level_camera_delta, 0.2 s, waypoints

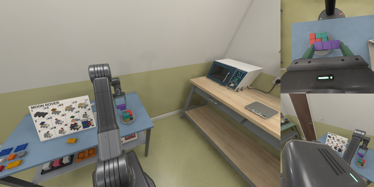R -179 616 626, 19 83 -53, -94 0 -34, 82. Base. Camera 777, 0 60 80, 100 0 0

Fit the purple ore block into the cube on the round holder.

R525502510500500500490 B500500500
